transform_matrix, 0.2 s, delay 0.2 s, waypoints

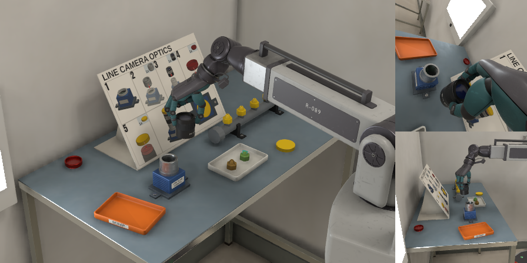R 649 -105 173, 1 -1 -100, 84 55 0, 48, tips 15 16 122, 24 79 123, 7 80 123, -8 29 64, -17 31 56. Camera -174 1270 1079, 43 -75 -51, -87 -50 1
matrix: -0.549 0.836 0.007 0.649 0.836 0.549 -0.005 -0.105 -0.008 0.003 -1.000 0.173; gripper: 0.048; thumb: 0.015 0.016 0.122; index: 0.024 0.079 0.123; middle: 0.007 0.080 0.123; ring: -0.008 0.029 0.064; little: -0.017 0.031 0.056

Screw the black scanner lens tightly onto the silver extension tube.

matrix: -0.744 0.668 0.001 0.647 0.668 0.744 -0.003 -0.075 -0.003 -0.002 -1.000 0.172; gripper: 0.034; thumb: 0.015 0.033 0.118; index: 0.023 0.074 0.123; middle: 0.006 0.069 0.121; ring: -0.008 0.029 0.063; little: -0.016 0.031 0.057
